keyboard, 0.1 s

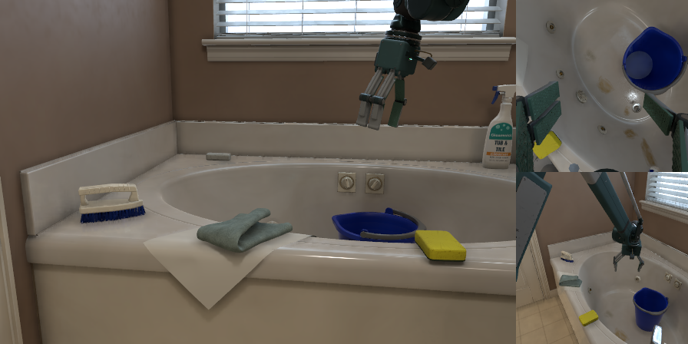R 329 132 1145, -17 99 5, 66 8 75, 140. Camera 847, 0 23 97, 100 0 0

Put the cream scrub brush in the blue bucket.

> a23 f2 s4 i1 q2 j2 x3
